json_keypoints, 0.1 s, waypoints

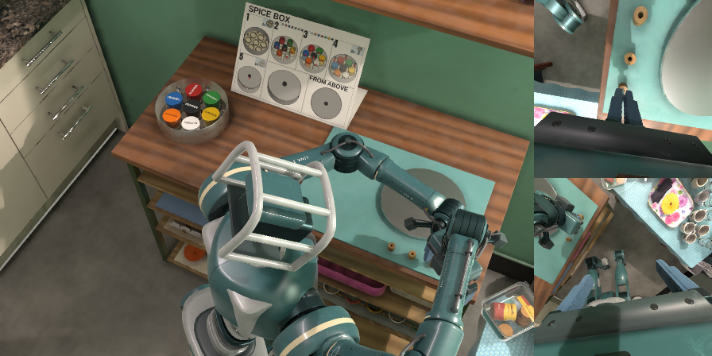R 351 -225 1132, 0 0 -100, 0 -100 0, 110. L 488 -70 861, 0 1 -100, 80 59 1, 6. Base. Camera -203 -618 2348, 22 54 -81, 90 -43 -4
{"right": {"points": [350.8, -225.2, 1251.8, 350.9, -160.2, 1131.8, 350.8, -290.2, 1131.8]}, "left": {"points": [487.6, -70.4, 981.0, 498.2, -62.1, 861.0, 477.6, -77.3, 860.9]}, "base": [0.0, 0.0, 0.000]}

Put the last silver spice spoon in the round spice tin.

{"right": {"points": [350.6, -225.2, 1251.9, 350.8, -160.3, 1131.9, 350.6, -290.3, 1131.9]}, "left": {"points": [486.5, -69.4, 1002.6, 495.4, -63.2, 882.6, 478.9, -75.3, 882.5]}}
